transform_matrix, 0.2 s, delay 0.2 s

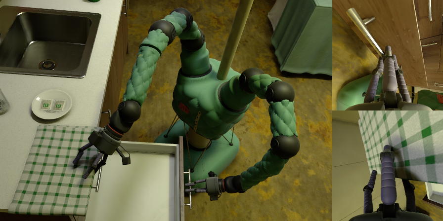R 812 55 923, 82 4 -58, -37 -73 -58, 73. L 432 249 515, 66 -67 -34, 24 -24 94, 19. Camera 983 509 1822, -48 -40 -78, -72 69 8
right matrix: 0.443 -0.373 0.815 0.812 -0.686 -0.726 0.041 0.055 0.577 -0.578 -0.578 0.923; gripper: 0.073
left matrix: 0.710 0.239 0.662 0.432 0.704 -0.238 -0.669 0.249 -0.003 0.941 -0.337 0.515; gripper: 0.019

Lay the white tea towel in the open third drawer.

right matrix: 0.520 -0.493 0.698 0.826 -0.813 -0.537 0.226 0.042 0.263 -0.685 -0.680 0.945; gripper: 0.051
left matrix: 0.708 0.243 0.663 0.432 0.707 -0.241 -0.665 0.251 -0.002 0.940 -0.343 0.514; gripper: 0.000
